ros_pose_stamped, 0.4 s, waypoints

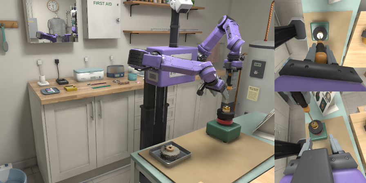R 485 -56 307, 1 71 -71, 100 -2 0, 60. L 454 73 360, 1 1 -100, 98 -22 1, 30. Base. Camera 1137 -1088 657, -77 56 -29, 58 81 2
right_pose: {position: {x: 0.4847, y: -0.0556, z: 0.3074}, orientation: {x: -0.660, y: -0.647, z: -0.273, w: 0.268}}
right_gripper: {position: 0.0596}
left_pose: {position: {x: 0.4537, y: 0.0727, z: 0.3601}, orientation: {x: 0.780, y: 0.625, z: 0.005, w: 0.000}}
left_gripper: {position: 0.0300}
base: {forward: 0.0000, left: 0.0000, turn_left: 0.000}

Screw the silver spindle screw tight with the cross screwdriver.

right_pose: {position: {x: 0.4857, y: -0.0553, z: 0.3071}, orientation: {x: -0.660, y: -0.647, z: -0.272, w: 0.268}}
left_pose: {position: {x: 0.4543, y: 0.0723, z: 0.3565}, orientation: {x: 0.915, y: 0.405, z: 0.004, w: -0.001}}
left_gripper: {position: 0.0212}
